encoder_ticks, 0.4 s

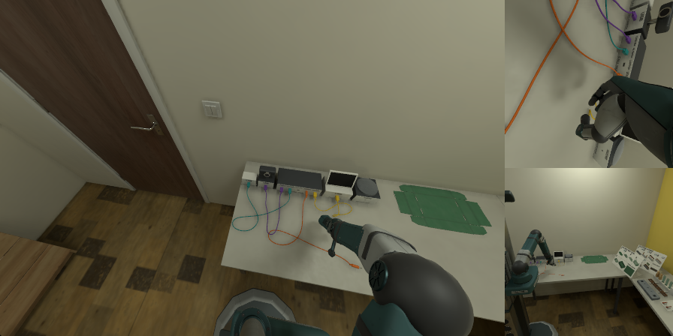R joints -74 54 101 -7 -75, 251 550 71, 64 11 -76, -60 70 -40, 13, tips 17 28 107, 17 67 108, 6 44 74. Torso joints 735. Base. Head 100 54. Camera -73 245 877, -10 58 -81, 98 17 0
1210,2660,3202,1967,1200,13,17,28,107,17,67,108,6,44,74,735,0,0,2048,3185,2663

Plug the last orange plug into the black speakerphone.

1327,2648,3343,1741,1404,13,17,27,107,17,67,108,6,44,74,735,0,0,2048,3185,2663
